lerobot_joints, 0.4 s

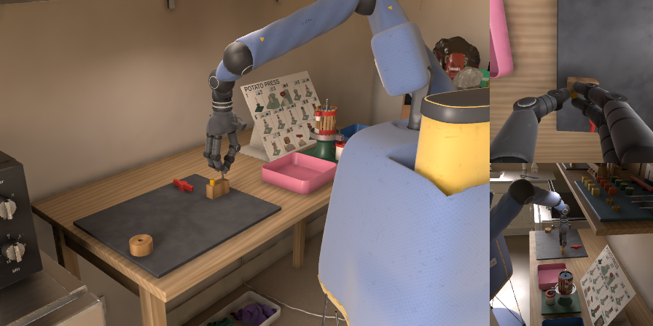R joints 141 -9 -106 102 -52 43 94, 505 316 103, 0 0 -100, -42 91 0, 1, tips 0 -13 177, 15 11 178, -15 11 178. Torso joints 395. Base. Camera -750 775 645, 85 -36 -37, -39 -92 0
{"j1.pos": 140.9, "j2.pos": -9.1, "j3.pos": -106.1, "j4.pos": 101.9, "j5.pos": -52.2, "j6.pos": 43.4, "j7.pos": 94.2, "grip.pos": 1, "thumb_x.pos": 0.0, "thumb_y.pos": -12.8, "thumb_z.pos": 176.7, "index_x.pos": 15.2, "index_y.pos": 10.6, "index_z.pos": 177.7, "middle_x.pos": -15.2, "middle_y.pos": 10.9, "middle_z.pos": 178.4, "t1.pos": 395.1, "forward.pos": 0.0, "left.pos": 0.0, "turn_left.pos": 0.0}

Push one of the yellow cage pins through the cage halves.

{"j1.pos": 142.0, "j2.pos": -8.8, "j3.pos": -105.9, "j4.pos": 101.3, "j5.pos": -52.4, "j6.pos": 44.8, "j7.pos": 93.7, "grip.pos": 0, "thumb_x.pos": 0.0, "thumb_y.pos": -8.1, "thumb_z.pos": 174.9, "index_x.pos": 15.2, "index_y.pos": 7.6, "index_z.pos": 176.6, "middle_x.pos": -15.2, "middle_y.pos": 7.6, "middle_z.pos": 176.8, "t1.pos": 396.5, "forward.pos": -0.1, "left.pos": -0.1, "turn_left.pos": 0.0}
